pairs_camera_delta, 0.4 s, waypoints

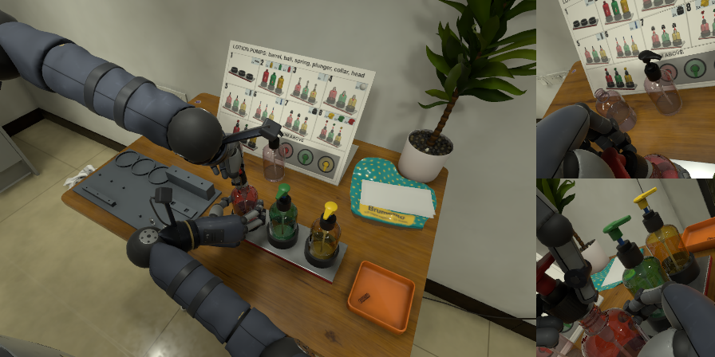R -54 56 670, 32 -40 86, 94 23 -24, 53, tips 15 13 125, 24 81 125, 7 81 126, -10 43 56, -22 41 51. L -63 -4 614, 15 68 72, 8 72 -69, 21, tips 15 -28 124, 21 -65 126, 4 -62 125, -13 -57 121, -28 -60 109. Base. Camera 604, -1 -69 -72

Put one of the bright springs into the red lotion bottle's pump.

R: position x=+0 y=+0 z=+0 grip=-15 thumb thumb_x=+4 thumb_y=+35 thumb_z=-9 index index_x=-2 index_y=-18 index_z=-3 middle middle_x=-2 middle_y=-20 middle_z=-5 ring ring_x=+0 ring_y=+0 ring_z=+0 little little_x=+0 little_y=+0 little_z=+0 | L: position x=+6 y=+1 z=+3 rotation rx=-0.4 ry=-5.7 rz=+5.5 grip=-15 thumb thumb_x=+4 thumb_y=-24 thumb_z=-8 index index_x=-1 index_y=+19 index_z=-7 middle middle_x=+1 middle_y=+3 middle_z=-2 ring ring_x=+0 ring_y=-1 ring_z=+0 little little_x=+0 little_y=+0 little_z=+0 | base forward=+0 left=+0 turn_left=+0.0
